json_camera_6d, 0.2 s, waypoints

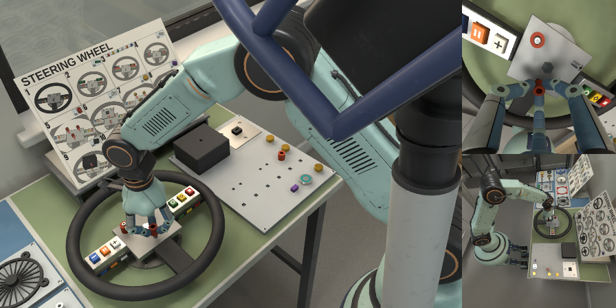R -174 164 940, 5 73 68, 72 -50 48, 15, tips 0 -16 146, 13 7 147, -13 8 146. Base. Camera 823, -5 -73 -68
{"arm": {"position": [-0.174, 0.164, 0.940], "rotation": [-0.690, -0.466, 0.554, 0.722, -0.499, 0.480], "gripper": 0.015, "thumb": [0.000, -0.016, 0.146], "index": [0.013, 0.007, 0.147], "middle": [-0.013, 0.008, 0.146]}, "base": [0.000, 0.000, 0.000]}

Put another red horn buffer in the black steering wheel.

{"arm": {"position": [-0.174, 0.167, 0.943], "rotation": [-0.690, -0.466, 0.553, 0.722, -0.499, 0.480], "gripper": 0.000, "thumb": [0.000, -0.010, 0.144], "index": [0.005, 0.002, 0.143], "middle": [-0.005, 0.003, 0.142]}, "base": [0.000, 0.000, 0.000]}
